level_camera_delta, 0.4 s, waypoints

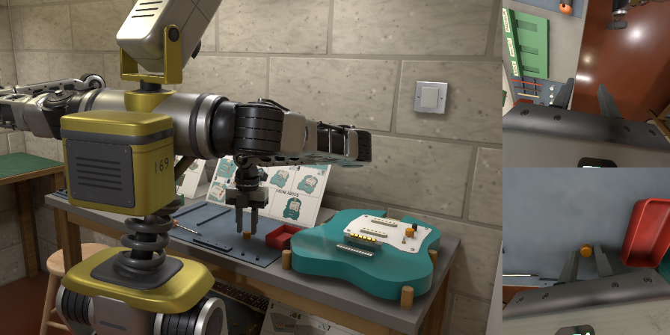R -6 475 1116, 0 100 0, 95 0 -31, 30. L -449 301 1235, 0 100 0, -58 0 -81, 44. Base. Camera 503, 0 26 97, 100 -1 0

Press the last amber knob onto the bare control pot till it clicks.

R500511500500500500500 L500500500500500500500 B500500500
